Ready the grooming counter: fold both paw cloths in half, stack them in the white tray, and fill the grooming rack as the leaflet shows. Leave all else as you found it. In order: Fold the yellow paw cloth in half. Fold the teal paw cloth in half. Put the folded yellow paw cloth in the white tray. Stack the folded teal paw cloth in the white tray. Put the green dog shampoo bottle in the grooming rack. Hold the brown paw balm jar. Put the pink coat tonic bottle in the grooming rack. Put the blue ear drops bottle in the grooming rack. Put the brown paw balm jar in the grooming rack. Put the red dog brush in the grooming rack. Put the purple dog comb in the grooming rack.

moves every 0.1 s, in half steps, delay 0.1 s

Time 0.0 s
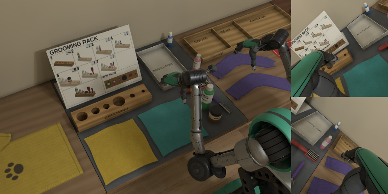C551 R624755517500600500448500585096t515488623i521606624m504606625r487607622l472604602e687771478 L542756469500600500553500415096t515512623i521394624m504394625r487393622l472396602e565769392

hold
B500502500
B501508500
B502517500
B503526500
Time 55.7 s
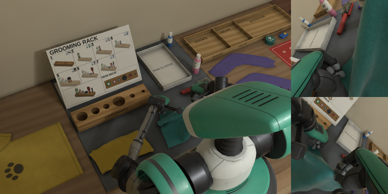C551 R568780474504600498451504587000t515542623i520555626m502553624r487548622l472549609e663736445 L533814485497600501466500406000t514445615i522448622m505456615r488433621l472431609e495766383

L498464499t501530509i500484504m499480510r500497500l500497500
L501460498t501524508i500489503m499484508r500501500l500501500
L500462500t501530508i500484503m499477509r500496500l500496500
L500470500t501535509i500479504m499471510r500493500l500492500
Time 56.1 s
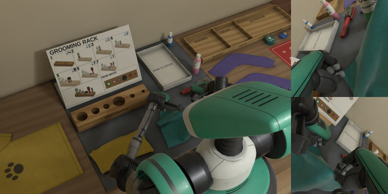C551 R568780474504600498451504587000t515542623i520555626m502553624r487548622l472549609e663735445 L533807484497600501466500406000t514445615i522448622m505456614r488434622l472433609e493765384

L500484500t501541509i501476504m499466510r500488500l501487500
Lt500544509i501475504m499463510r500486500l500484500
Lt499527501i499479500m500479502r500484500l500483499
Lt500521500i498479500m500480501r500481500l500484497
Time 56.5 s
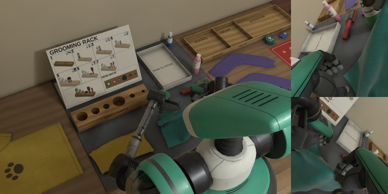C551 R568780474504600498451504587000t515542623i520555626m502553624r487548622l472549609e663735445 L533805484497600501466500406048t515485625i523423626m504421624r488421622l472417609e493765384

Lt500519500i498479499m500480501r500480500l500486495
Lt500517498i499483498m500481500r500485500l500490495
Lt500511498r500491500l500492496
Lr500493500l499493496
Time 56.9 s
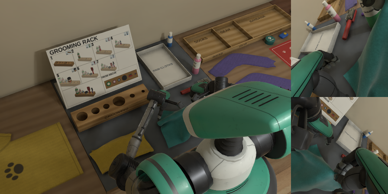C551 R568780474504600498451504587000t515542623i520555626m502553624r487548622l472549609e663735445 L533805484497600501466500406096t515508624i521397625m504397626r487398622l473402605e493765384

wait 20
L500500500t500492501i500507501m500503500r500503500l500503502
L500504500t500487501i500512501m500508500r500509500l500507504
L500506500t500484501i500515501m500512500r500512500l500510505
L500508500t500486500i500512500m500512500r500511500l500510504
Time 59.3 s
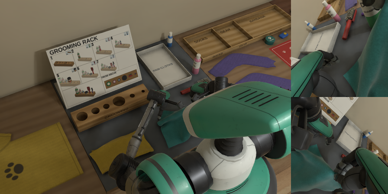C551 R568780474504600498451504587000t515542623i520555626m502553624r487548622l472549609e663735445 L533805484497600501466500406091t515505624i521402625m504397625r487397622l472401605e493765384

L499510502t500487500i500512500m500512500r500511500l500511502
L501514503t500486500i500512500m500512500r500511500l500511501
L499518502t500485500i500512500m500512500r500511500l500512500
L500522500t500488500i500512500m500512500r500511500l500511500
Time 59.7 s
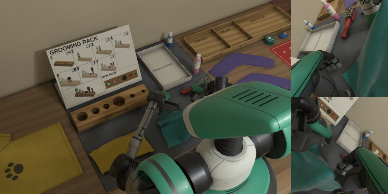C551 R568780474504600498451504587000t515542623i520555626m502553624r487548622l472549609e663736445 L533808485497600501466500406054t515486624i521420625m504415625r488413622l473418609e494765384

L499524502t500491500i500512500m500512500r500512500l500511500
L499524502t500492500i500512500m500512500r500512500l500511500
L499522502t500493500i500505500m500512500r500513500l500504500
L500518500t500498500i500504500m500505500r500506499l500504500
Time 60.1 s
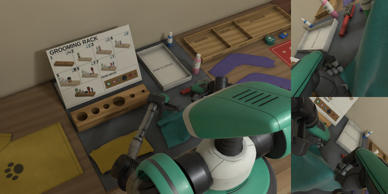C551 R568780474504600498451504587000t515542623i520555626m502553624r487548622l472549609e663736445 L533812485497600500466499406030t515475624i521432626m504428625r488426622l472430609e495766384

L500512500t500497500m500505500r500506499
Lt500498499i500504499m500501499r500504500
Lt501488497i500508498m500504499
Lt500499500i500501500m500501500
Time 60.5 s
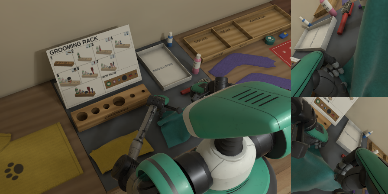C551 R568780474504600498451504587000t515542623i520555626m502553624r487548622l472549609e663736445 L533815485497600501466500406019t515470624i521438625m504435625r488435622l472434610e495766384

Lt501494498i500503499m500502499
L500502500t500505502i500496501m500500501
L500504500
L500506500
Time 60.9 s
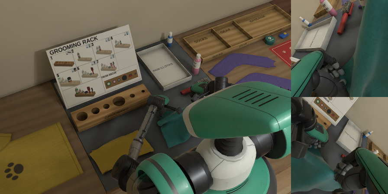C551 R568780474504600498451504587000t515542623i520555626m502553624r487548622l472549609e663735445 L533815485497600501466500406012t516465623i521440624m504437625r488436622l472434610e495766384

L500506500
hold
L500504500
hold
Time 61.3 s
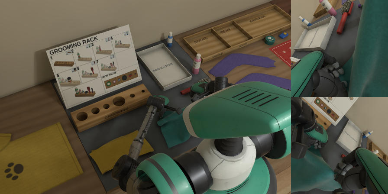C551 R568780474504600498451504587000t515542623i520555626m502553624r487548622l472549609e663735445 L533816485497600501466500406017t515469625i521438625m504437626r488436622l472434610e496766384

Li501499501
Lt499500500m500499500
L498504499i501498501
hold
Li500497500m500499500
hold
R499502502 L498504499500498500500
R498506504 L497504501500496500500
R497510505502500501500 L495504502500492500500t499501500
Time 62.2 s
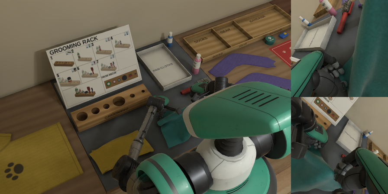C551 R568780474504600498451504587000t515542623i520555626m502553624r487548622l472549609e663736445 L533816485497600501467500406017t515469625i521437625m504437625r488436622l472434610e496766383

R496514507 L491504504499490502500i500497501
R495516509 L488504505499488502500
R494518508502502501500 L486504506500488500500
R494518508 L484504505500488500500t499501499
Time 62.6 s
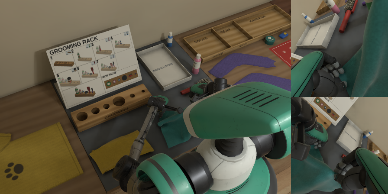C551 R567783475504600498451503587000t515542623i520555626m502553624r487548622l472549609e663737445 L532816486497600501473500404018t515470624i521437625m504436625r488436622l472434610e496767383

R496518507 L481504506500486500500
R497516510502502501500 L481504506499486502500
R495516509 L484504505499486502500t499501500
R495516506 L482504504499486502500t500499500i500501500m500501500r500504500l500505500
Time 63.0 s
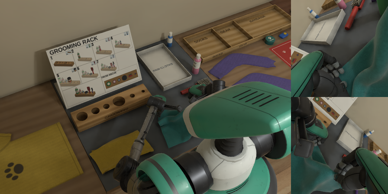C551 R566787477503600500452502588000t515542623i520555626m502553625r487548622l472549609e662740444 L529816487498600500482500402019t515470623i521437625m504436625r488436622l472434610e497767383

R495518506502500501500 L483504502500486500500t501493499i500505499m500502500r500506500l500506500
R496518507 L481504501499488502500t501488497i499508498m500503499
R496516507 L481504501499488502500t501488497m500503499
R496514507 L483504502499486502500t500495499i499504499r500502500l500502500
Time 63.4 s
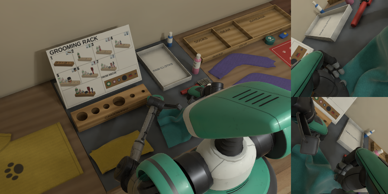C551 R565791478503600500452501588000t515542623i520555626m502553625r487548622l472549609e661742444 L526816487497600500491500400007t516462622i521441624m504439625r488442622l472440610e497767383

R496514507 L483502502500486500500t500502501i500501500
R498516508502502501500 L483500502500486500500t500504502i500499501m500500501r500502500l500502500
R497516505 L481502501500488500500t499505502i500498501
R497516505 L484502501500488500500r500502500l500502500
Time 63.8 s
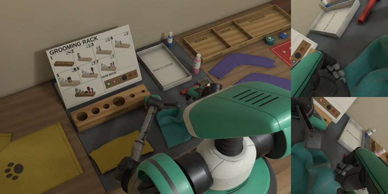C551 R565793479502600501452500588000t515542623i520555626m502553625r487548622l472549609e660744444 L524816488498600500499500400004t516461622i521444624m504440624r488443622l472441610e498768383

R496514507 L482502500499488502500m500500501l500502500
R496514507 L479502501499486502500r500502500
R497514505 L479502501500486500500t500501500
R499514506 L479502501500488500500
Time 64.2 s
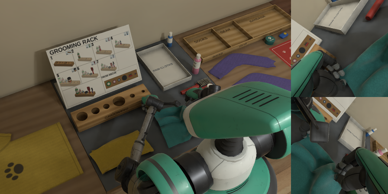C551 R564797481502600501453500588000t515542623i520555626m502553625r487548622l472549609e659746443 L520816488497600500509500400008t515465624i521443624m504441625r488446622l472444610e498768382

R499514506 L478502500499488502500l500501500
R496514507 L478504500499488502500
R496514507 L479504498500486500500t500501501
R497514505502502501500 L479502496498488499500
